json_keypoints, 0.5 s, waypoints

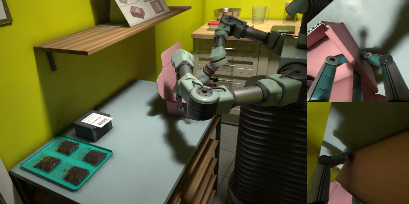R 512 30 822, 59 1 -80, -22 96 -15, 12, tips 0 -23 147, 6 6 143, -9 3 144. L 460 256 842, 0 0 -100, 1 100 0, 7, tips 0 14 146, 7 -7 143, -7 -7 143. Base. Camera 87 1147 1413, 45 -75 -48, -88 -47 -8
{"right": {"points": [440.8, 28.3, 918.4, 515.6, 14.4, 824.3, 508.6, 45.1, 819.6], "thumb": [0.0, -23.3, 146.6], "index": [6.3, 6.2, 143.0], "middle": [-9.2, 2.5, 143.5]}, "left": {"points": [459.6, 256.0, 962.3, 459.8, 269.7, 842.4, 459.5, 243.1, 842.3], "thumb": [0.0, 13.9, 145.6], "index": [6.9, -7.0, 142.7], "middle": [-7.4, -7.0, 142.7]}, "base": [0.0, 0.0, 0.000]}

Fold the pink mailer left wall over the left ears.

{"right": {"points": [439.8, 28.3, 917.8, 520.0, -4.8, 827.5, 504.4, 64.4, 816.8], "thumb": [0.0, -30.5, 146.4], "index": [37.0, 19.3, 145.7], "middle": [-25.8, 14.6, 146.5]}, "left": {"points": [459.8, 256.1, 961.7, 459.9, 266.4, 841.8, 459.7, 246.4, 841.7], "thumb": [0.0, 3.7, 141.5], "index": [1.9, -2.2, 139.8], "middle": [-2.3, -2.2, 140.7]}, "base": [0.1, -0.1, -0.001]}
